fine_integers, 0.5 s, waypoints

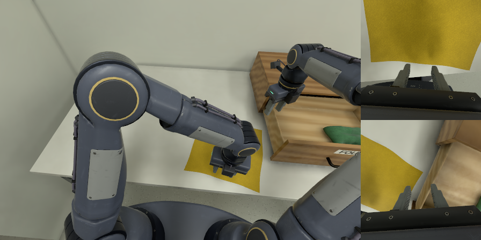R 513 -304 143, -2 -3 -100, 44 -90 2, 43. L 281 -119 57, 1 0 -100, -19 -98 0, 45. Base. Camera 47 7 636, 61 6 -79, 10 -99 0
51258,-30394,14321,30401,7030,-326,4267,28061,-11925,5678,-31227,3034,-111,4540,0,0,0

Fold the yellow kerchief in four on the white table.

52139,-17512,6667,31354,-2379,-120,4528,28072,-11915,5674,-31231,3036,-113,4540,-4,-9,-2
